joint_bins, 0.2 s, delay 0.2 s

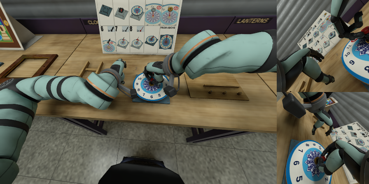R joints 119 62 -83 124 85 -61 68, 512 -8 49, 10 4 -99, 65 75 10, 2, tips 15 28 90, 15 48 92, 5 37 61. L joints 83 56 -54 139 69 -132 132, 546 113 46, 45 2 -89, -89 -3 -45, 60, tips 13 -3 104, 18 -75 105, 4 -75 105. Torso joints 84. Base. Camera 267 9 337, 55 8 -83, 10 -99 -4

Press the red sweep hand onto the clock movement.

129 127 128 128 129 128 128 6 128 128 128 128 128 128 128 128 128 128 128 128 128 128 128 128 189 128 128 128 128 128 128 128 128 128 128 128 128 128
